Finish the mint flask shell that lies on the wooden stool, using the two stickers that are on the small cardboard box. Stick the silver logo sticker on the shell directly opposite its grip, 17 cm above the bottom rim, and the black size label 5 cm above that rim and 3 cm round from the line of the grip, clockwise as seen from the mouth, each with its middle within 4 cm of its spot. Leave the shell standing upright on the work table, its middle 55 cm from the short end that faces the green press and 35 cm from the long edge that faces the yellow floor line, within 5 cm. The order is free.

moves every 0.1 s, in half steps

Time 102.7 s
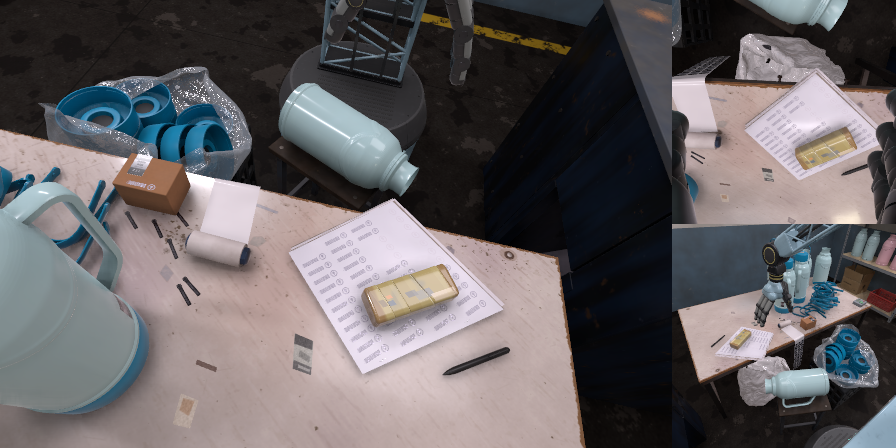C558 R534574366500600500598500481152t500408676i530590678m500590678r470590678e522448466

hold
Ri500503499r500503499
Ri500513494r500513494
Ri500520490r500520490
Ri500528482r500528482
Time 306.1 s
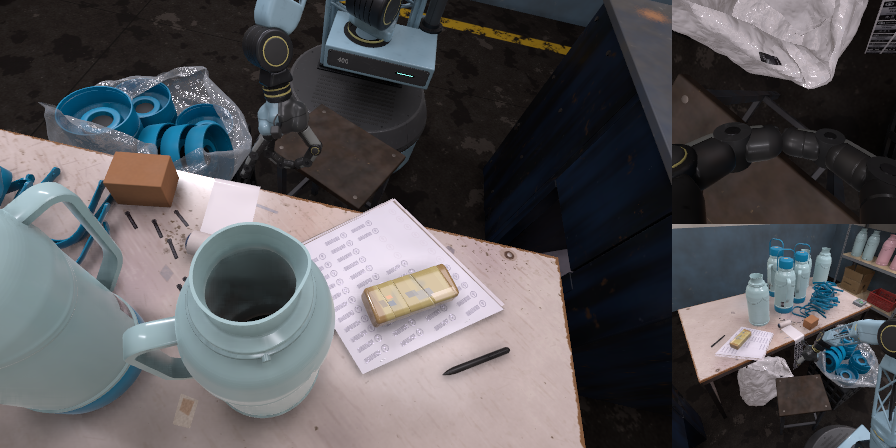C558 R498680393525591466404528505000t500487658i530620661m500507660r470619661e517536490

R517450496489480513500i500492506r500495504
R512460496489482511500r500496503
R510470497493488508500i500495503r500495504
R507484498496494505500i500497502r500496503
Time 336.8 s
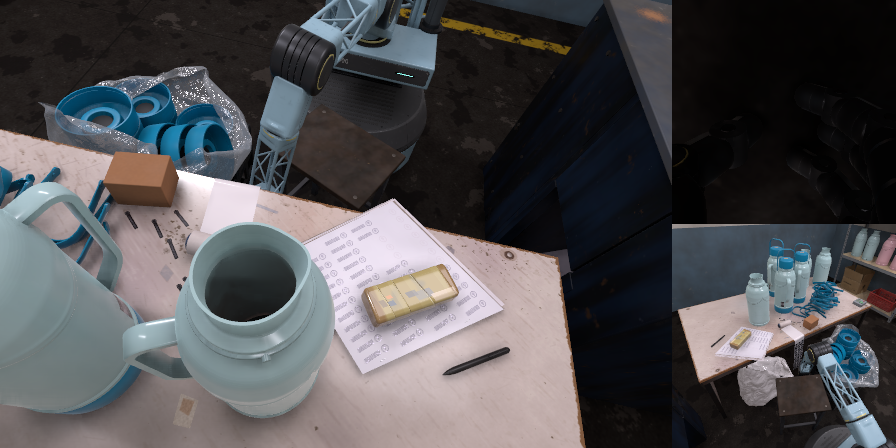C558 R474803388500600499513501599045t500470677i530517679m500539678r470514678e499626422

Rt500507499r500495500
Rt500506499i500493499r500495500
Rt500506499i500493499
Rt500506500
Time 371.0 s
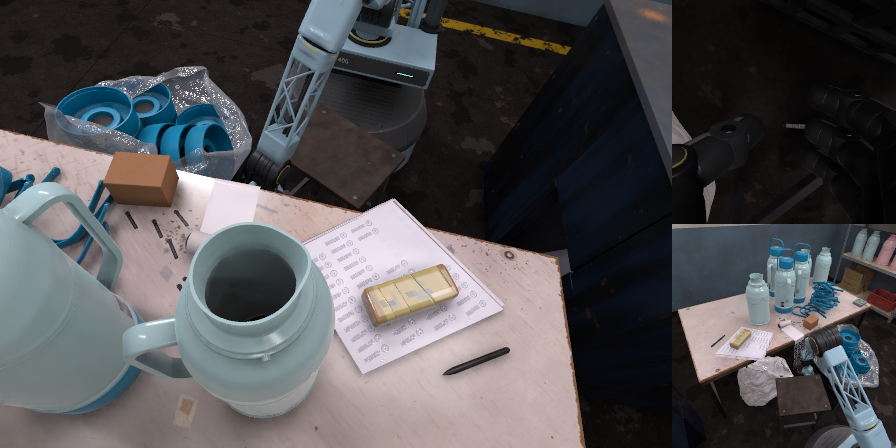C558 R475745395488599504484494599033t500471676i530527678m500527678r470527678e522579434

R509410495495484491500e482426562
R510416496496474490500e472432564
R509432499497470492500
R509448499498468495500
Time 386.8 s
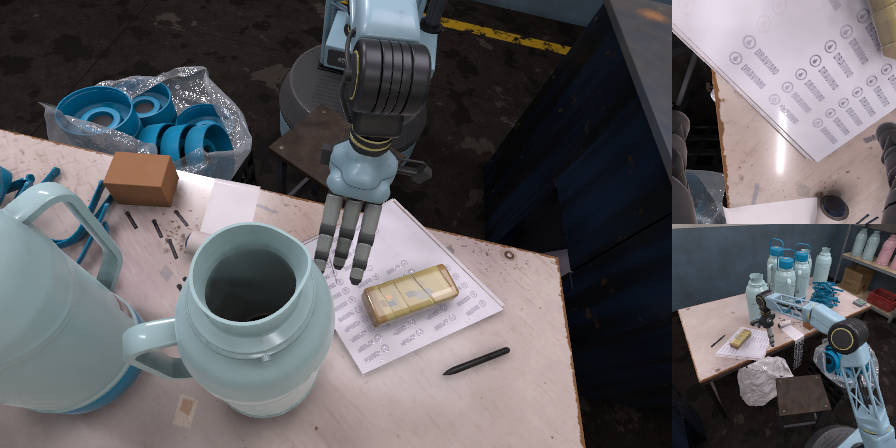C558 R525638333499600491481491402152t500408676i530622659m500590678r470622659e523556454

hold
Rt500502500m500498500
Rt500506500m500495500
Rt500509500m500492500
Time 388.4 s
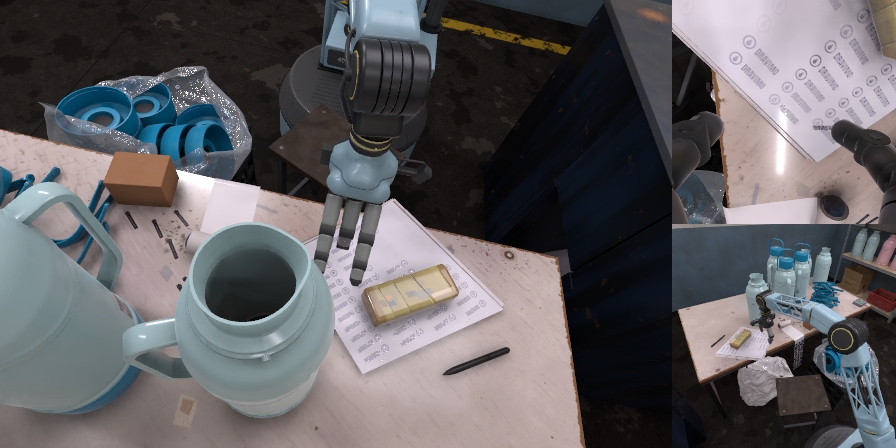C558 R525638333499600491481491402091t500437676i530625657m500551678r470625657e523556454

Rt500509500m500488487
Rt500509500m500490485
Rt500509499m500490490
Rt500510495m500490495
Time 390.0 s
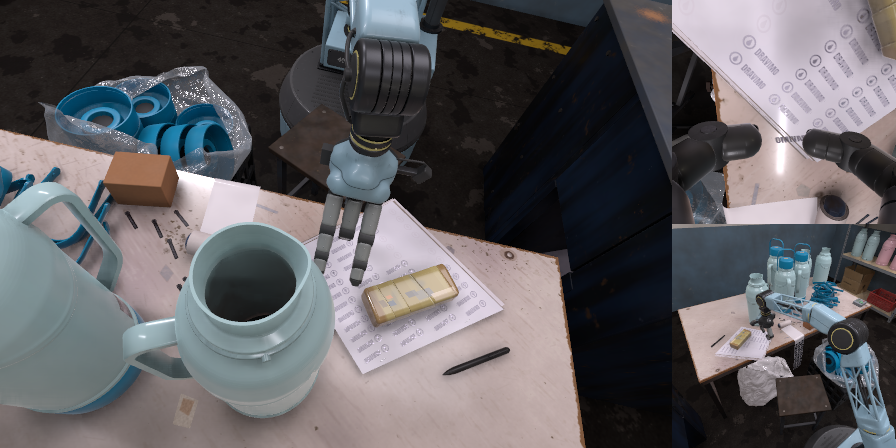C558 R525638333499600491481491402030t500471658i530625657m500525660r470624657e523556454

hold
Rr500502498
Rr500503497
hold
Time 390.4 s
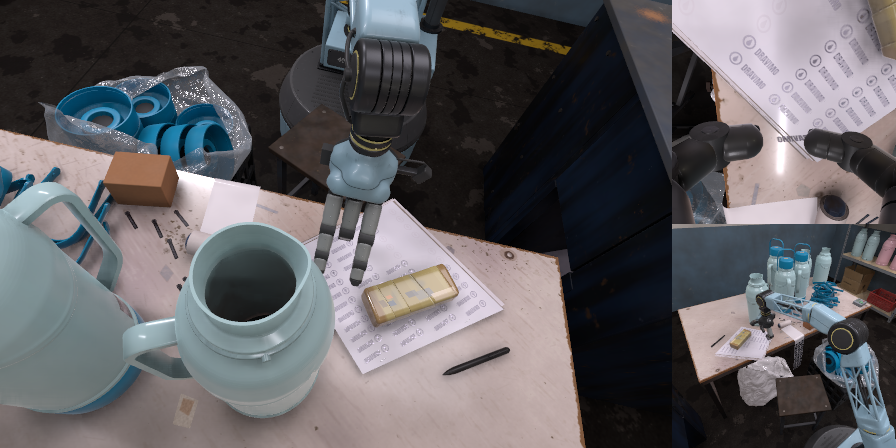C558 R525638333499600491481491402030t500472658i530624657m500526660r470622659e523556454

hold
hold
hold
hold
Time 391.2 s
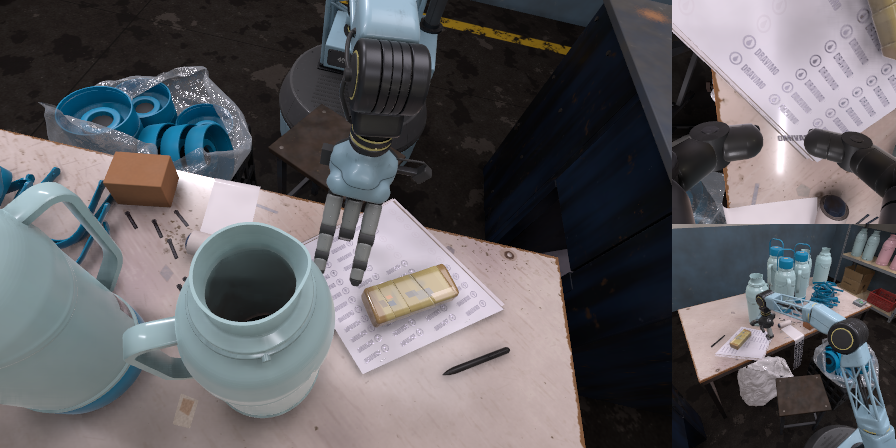C558 R525638333499600491481491402030t500472658i530624657m500526660r470622659e523556454

hold
hold
hold
hold
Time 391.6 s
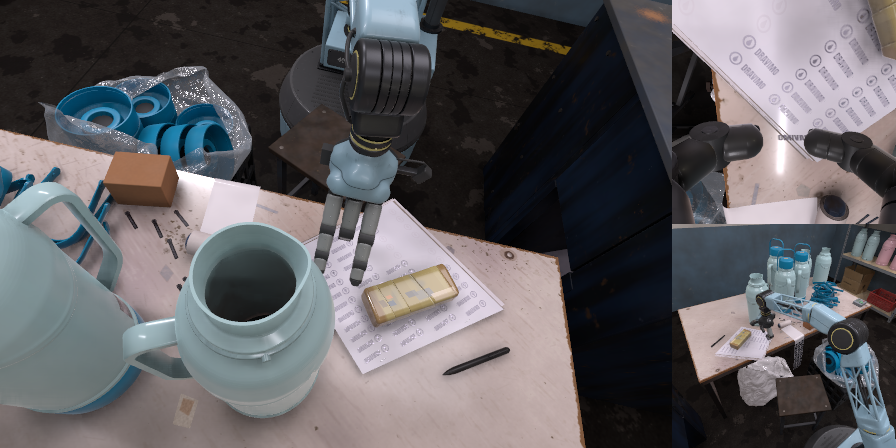C558 R525638333499600491481491402030t500472658i530624657m500526660r470622659e523556454

hold
hold
hold
hold
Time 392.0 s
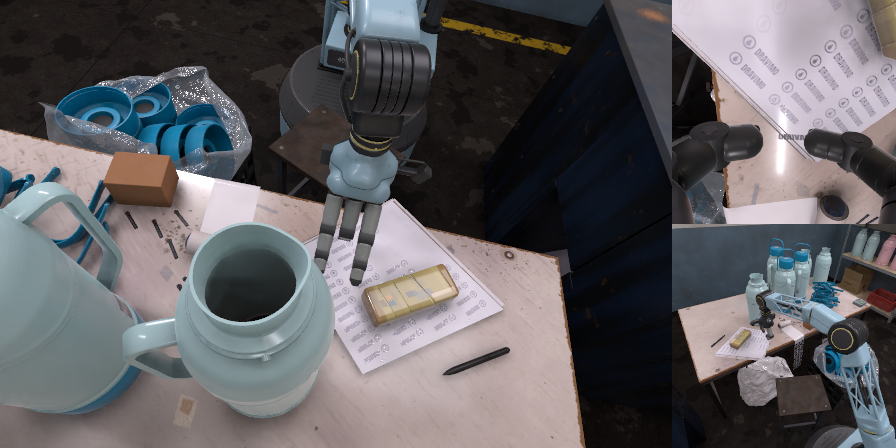C558 R525638333499600491481491402030t500472658i530624657m500526660r470622659e523556454

hold
hold
hold
hold
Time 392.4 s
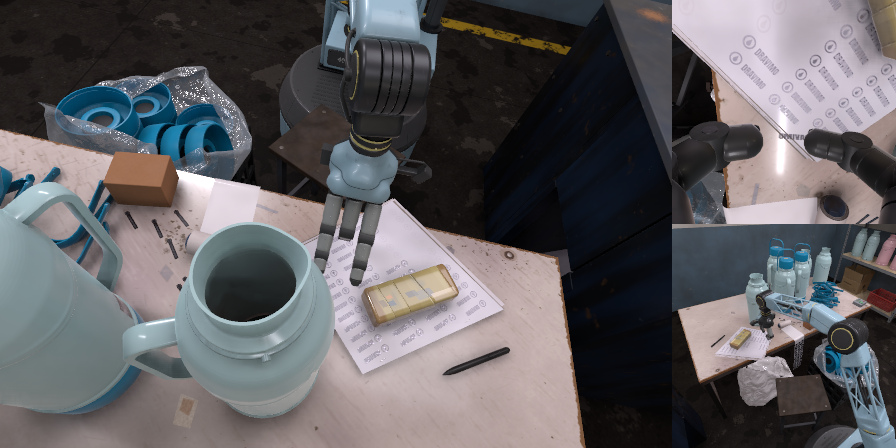C558 R525638333499600491481491402030t500472658i530624657m500526660r470622659e523556454

hold
hold
hold
hold
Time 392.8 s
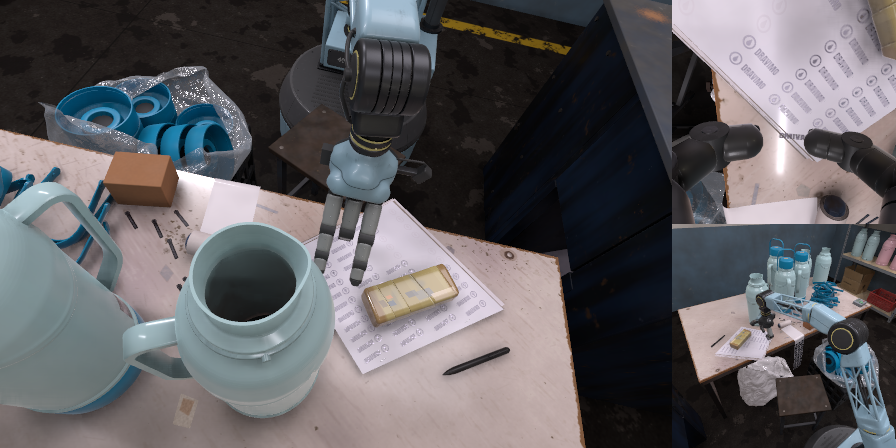C558 R525638333499600491481491402030t500472658i530624657m500526660r470622659e523556454

hold
hold
hold
hold
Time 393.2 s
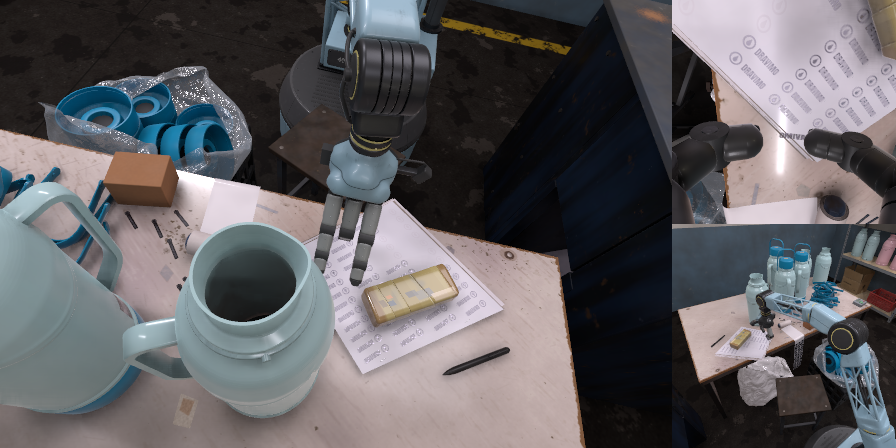C558 R525638333499600491481491402030t500472658i530624657m500526660r470622659e523556454

hold
hold
hold
hold
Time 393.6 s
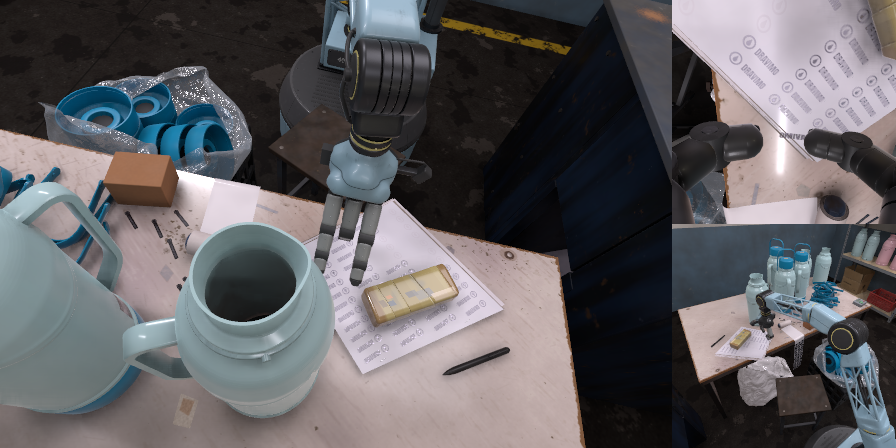C558 R525638333499600491481491402030t500472658i530624657m500526660r470622659e523556454

hold
hold
hold
hold
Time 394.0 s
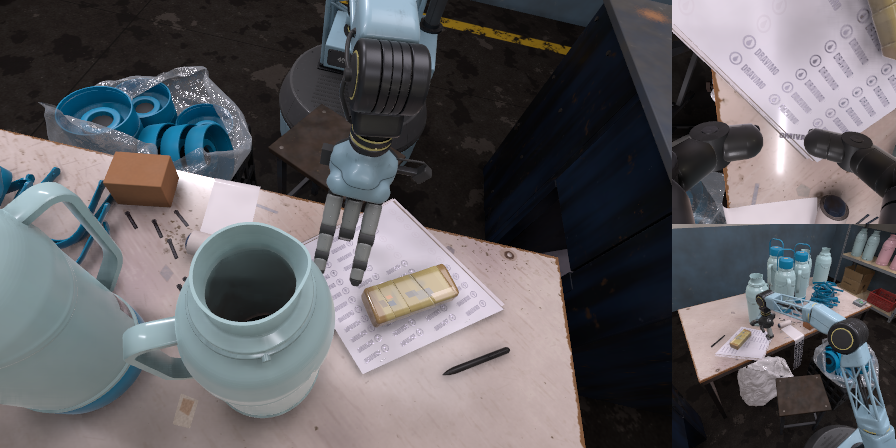C558 R525638333499600491481491402030t500472658i530624657m500526660r470622659e523556454

hold
hold
hold
hold
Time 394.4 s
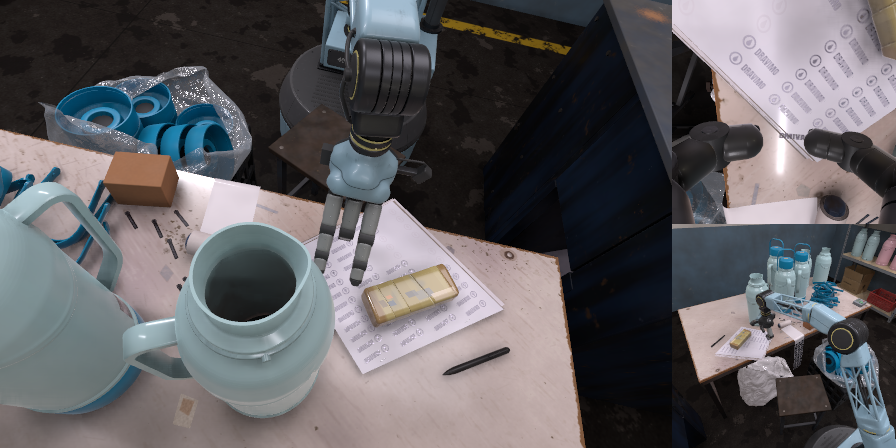C558 R525638333499600491481491402030t500472658i530624657m500526660r470622659e523556454

hold
hold
hold
hold
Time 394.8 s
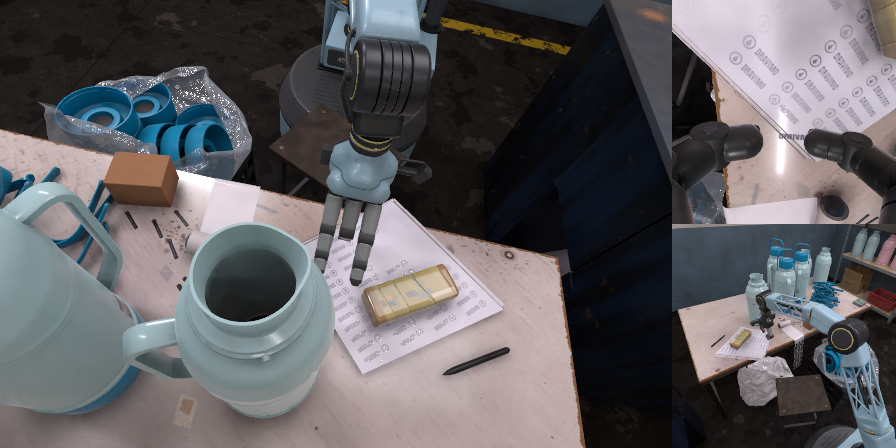C558 R525638333499600491481491402030t500472658i530624657m500526660r470622659e523556454

hold
hold
hold
hold
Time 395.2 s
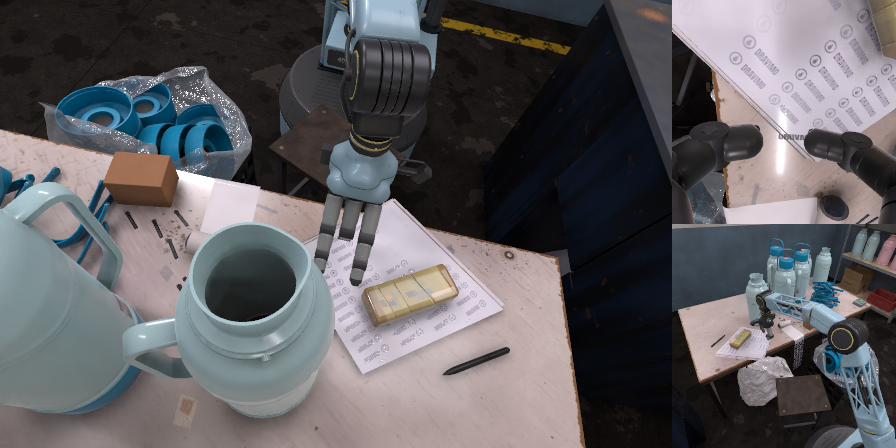C558 R525638333499600491481491402030t500472658i530624657m500526660r470622659e523556454

hold
hold
hold
R500496500497506497500
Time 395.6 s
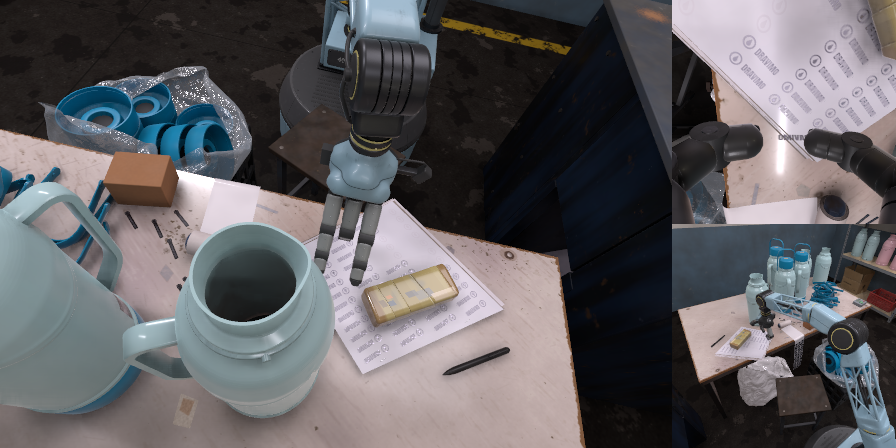C558 R525638333499600491481491402030t500472658i530624657m500526660r470622659e523556454

R501494498494512493500
R499490497488518491500
R501490496484524487500
R501486496480528486500
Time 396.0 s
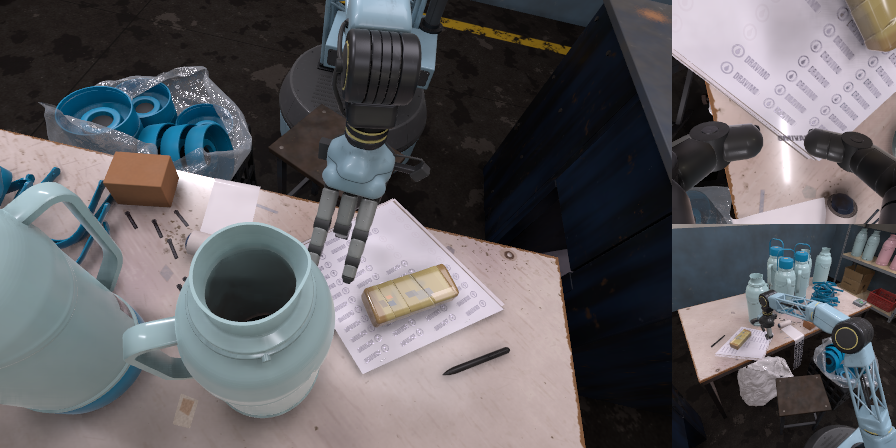C558 R526636332503599484468486406030t500472658i530624657m500526660r470622659e522553458

R503486497481530484500
R503486497481530484500
R503486497481530484500
R501486496481530484500
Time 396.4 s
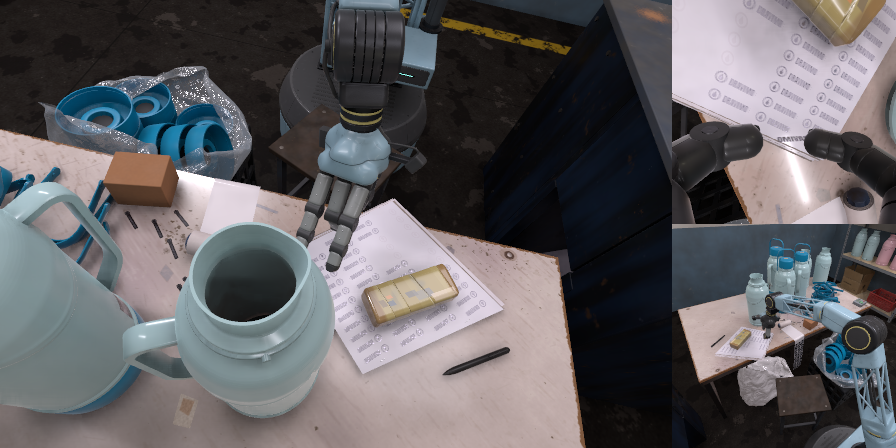C558 R526633331509595469447478418030t500472658i530625657m500526660r470622659e521547466

R501486496481528484500
R503488497479528483500
R503488497479530483500
R504486495481530484500
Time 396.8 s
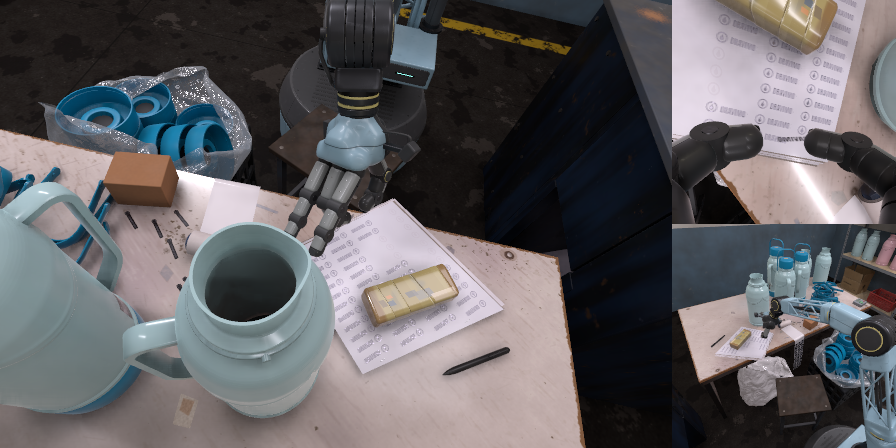C558 R527630329512588453428475435030t500472658i530625657m500526660r470622659e522542474

R504486495480530486500
R504488495480530486500
R506488496481530484500
R504488495481530484500
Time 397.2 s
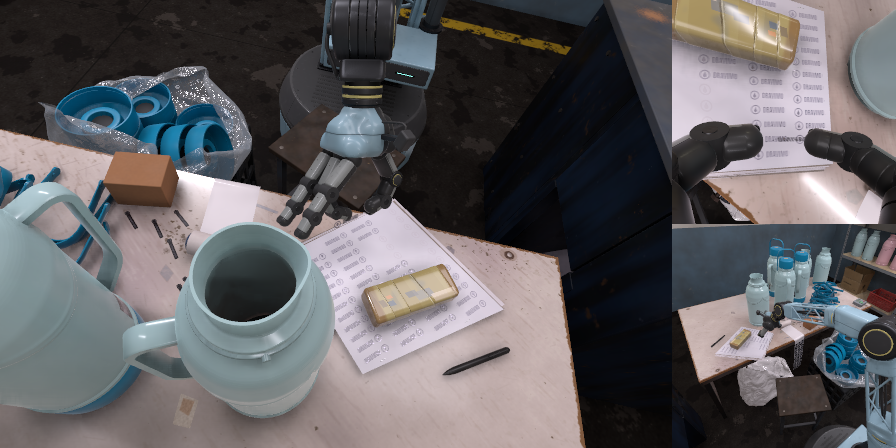C558 R528628328510580441414477454030t500472658i530625657m500526660r470622659e526538480

R503486497480530486500
R506486496478528485500
R507490492476526484500
R510490485473524487500
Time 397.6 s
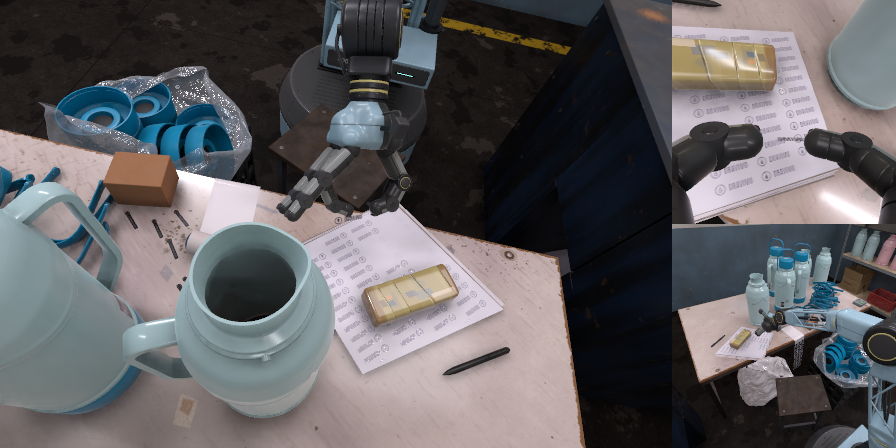C558 R529625326504568427404483479030t500472658i530625657m500526660r470622659e531535484

R517490479468518489500
R518492475465514490500
R513494473463512490500
R520492471462510492500
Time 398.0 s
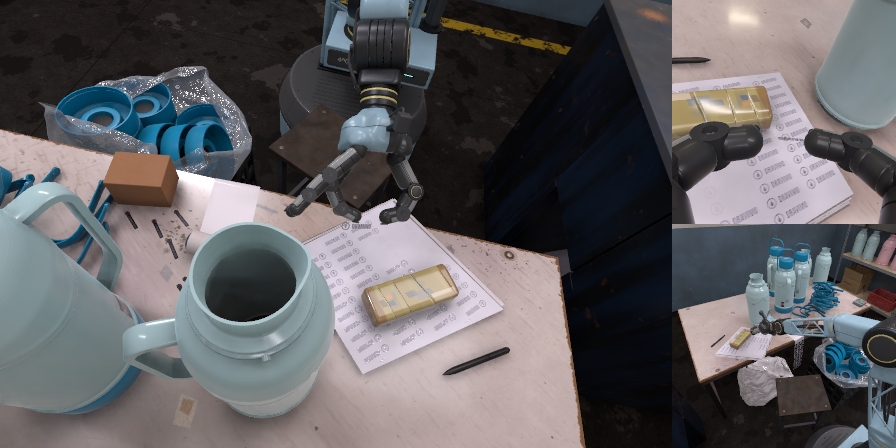C558 R532622321500549413401488494030t500472658i530625657m500526660r470622659e532535484

R517494472461510491500e491514473
R520492471460510493500e495520464
R519494469462510492500
R520494467462512492500
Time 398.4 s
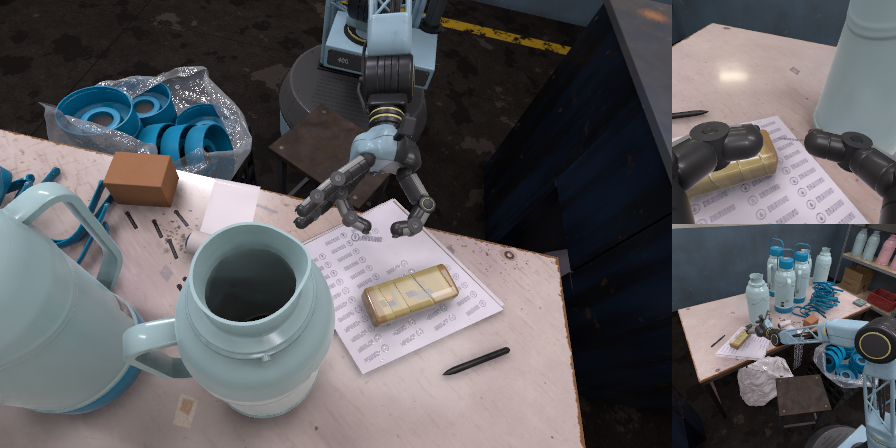C558 R535620314495524403400494504030t500472658i530625657m500526660r470622659e530539477

R518494464464514492500
R510496459471524497500
R502494456479532498500
R499496454488538502500
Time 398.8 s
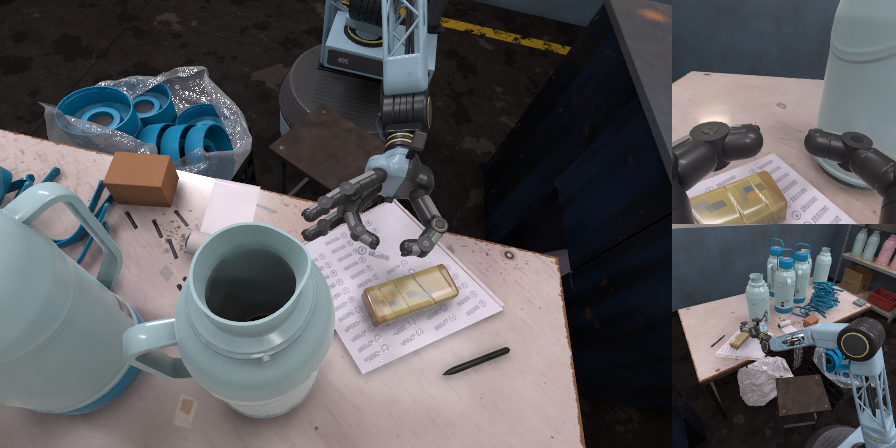C558 R537618307483506402402499517030t500472658i530625657m500526660r470622659e534545465

R492496454495540502500
R493498452497540501500
R491498453497542501500
R492498454497542501500
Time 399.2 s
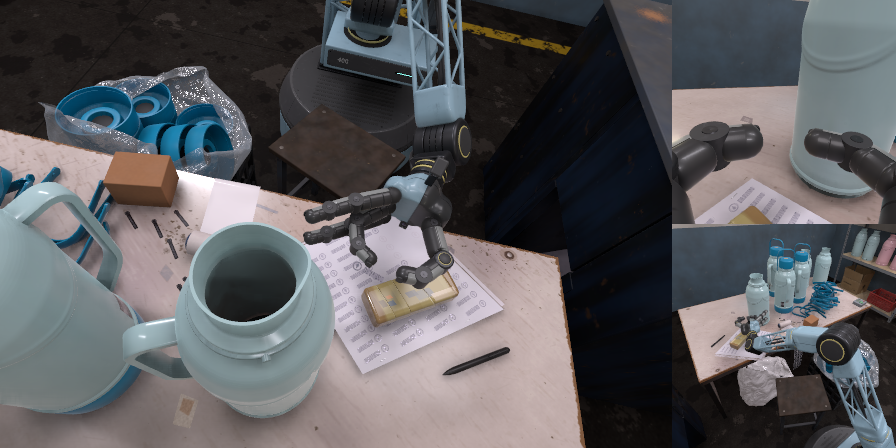C558 R534617297453502412412500547030t500472658i530625657m500526660r470622659e544554453

R492498454499540502500
R491498451499540502500
R491498451497540501500
R488498454497540501500
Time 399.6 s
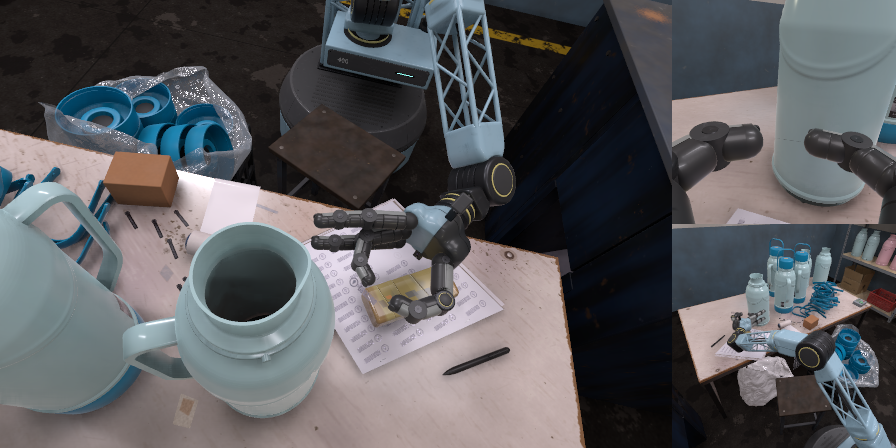C558 R532617289433501426426500567030t500472658i530625657m500526660r470622659e552568439

R483498461499538502500
R478500468499536502500
R475500475499532502500
R475500482499528502500
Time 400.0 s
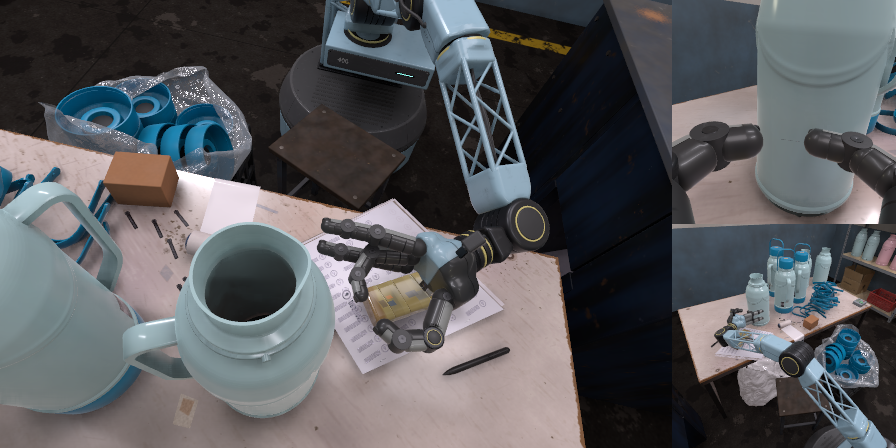C558 R527617282414501449449500586030t500472658i530625657m500526660r470622659e559588425

R477498487497522501500
R480500490497516501500
R485498494499512502500
R493500495
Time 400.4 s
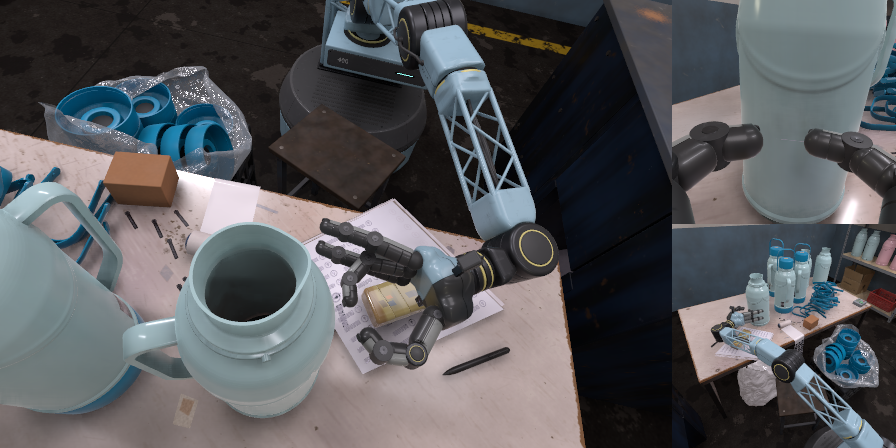C558 R522617280408501461461500592030t500472658i530625657m500526660r470622659e562603419

R499500497499502502500
hold
hold
hold
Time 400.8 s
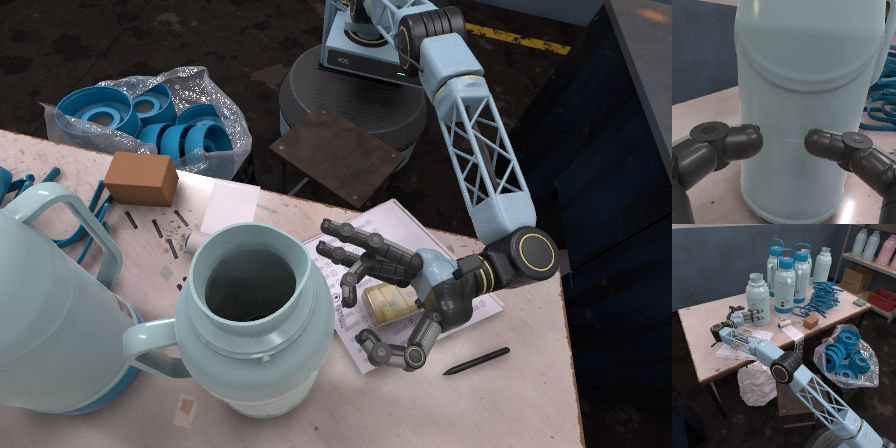C558 R522617280407500462462500593030t500472658i530625657m500526660r470622659e562605418

R494500498
R491500494
R488498493
R487496495
